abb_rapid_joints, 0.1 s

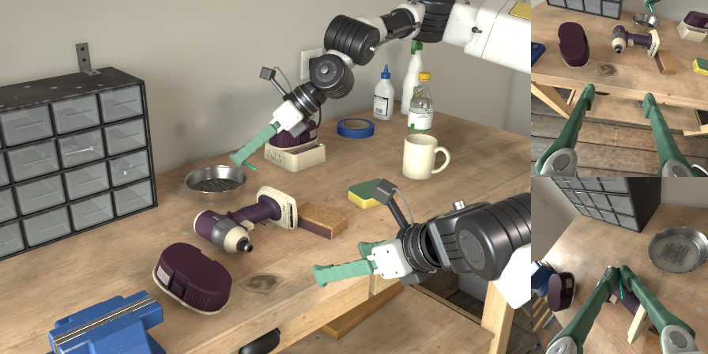R joints 137 23 -102 82 -53 -24 -26, 845 -136 157, 74 13 -66, -4 -97 -23, 5. L joints 80 45 -33 123 -68 -26 -87, 631 157 106, 59 -57 -57, -70 -71 0, 90. Torso joints 358. Camera 670 934 623, 10 -90 -43, -99 -11 -1
T_ROB_R: MoveAbsJ [137.0,22.8,-101.7,82.3,-53.0,-23.6,-26.1], vmax, fine, tool0;
T_ROB_R: g_MoveTo 4.8;
T_ROB_L: MoveAbsJ [80.0,44.6,-33.0,123.2,-67.7,-25.9,-87.5], vmax, fine, tool0;
T_ROB_L: g_MoveTo 90.1;
Set_torso [358.2];

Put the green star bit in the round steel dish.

T_ROB_R: MoveAbsJ [137.1,26.6,-104.6,80.8,-46.4,-21.4,-38.4], vmax, fine, tool0;
T_ROB_R: g_MoveTo 0.0;
T_ROB_L: MoveAbsJ [79.8,44.7,-32.9,123.1,-67.6,-25.8,-87.7], vmax, fine, tool0;
